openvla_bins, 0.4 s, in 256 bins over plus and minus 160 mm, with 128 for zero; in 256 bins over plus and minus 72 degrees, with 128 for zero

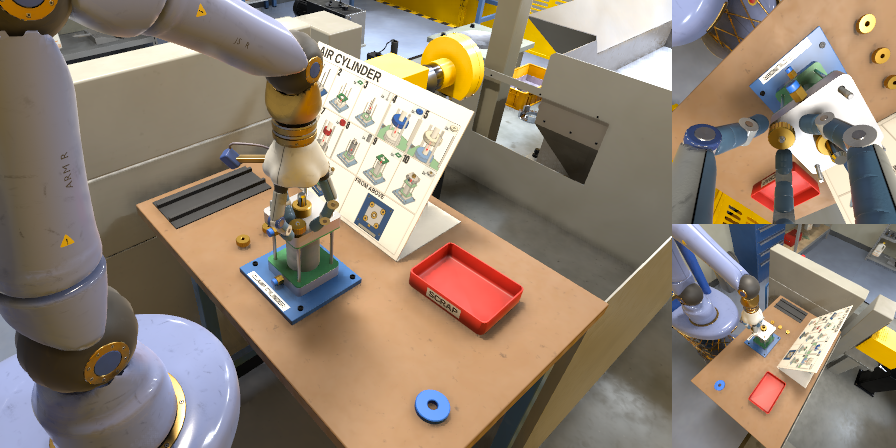R -59 -2 760, -2 77 63, 47 -55 69, 35, tips 0 -25 146, 22 13 147, -22 13 146. Base. Camera 646, 3 -77 -64

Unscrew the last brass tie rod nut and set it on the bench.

128 128 127 128 133 132 61 128 128 128 126 127 127 128 128 128 128 128 128
